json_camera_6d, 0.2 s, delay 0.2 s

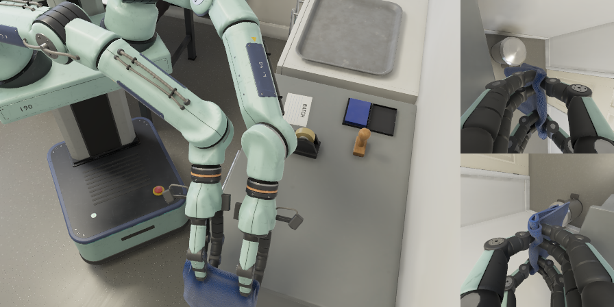R -54 227 884, -4 99 14, 24 -13 96, 1, tips 0 -12 177, 15 11 177, -15 11 178. L 34 252 866, -14 98 16, -24 13 -96, 1, tips 0 14 177, 15 -10 177, -15 -10 176. Camera 1094, 0 -63 -78
{"right": {"position": [-0.054, 0.227, 0.884], "rotation": [-0.970, -0.068, 0.232, 0.239, -0.127, 0.963], "gripper": 0.001, "thumb": [0.000, -0.012, 0.177], "index": [0.015, 0.011, 0.177], "middle": [-0.015, 0.011, 0.178]}, "left": {"position": [0.034, 0.252, 0.866], "rotation": [0.962, 0.170, -0.214, -0.237, 0.128, -0.963], "gripper": 0.001, "thumb": [0.000, 0.014, 0.177], "index": [0.015, -0.010, 0.177], "middle": [-0.015, -0.010, 0.176]}}

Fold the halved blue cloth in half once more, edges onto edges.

{"right": {"position": [-0.039, 0.230, 0.959], "rotation": [-0.970, -0.082, 0.228, 0.237, -0.121, 0.964], "gripper": 0.000, "thumb": [0.000, 0.019, 0.158], "index": [0.015, -0.011, 0.166], "middle": [-0.015, -0.015, 0.165]}, "left": {"position": [0.051, 0.253, 0.940], "rotation": [0.962, 0.169, -0.214, -0.236, 0.125, -0.964], "gripper": 0.000, "thumb": [0.000, -0.018, 0.159], "index": [0.015, 0.015, 0.165], "middle": [-0.015, 0.012, 0.166]}}
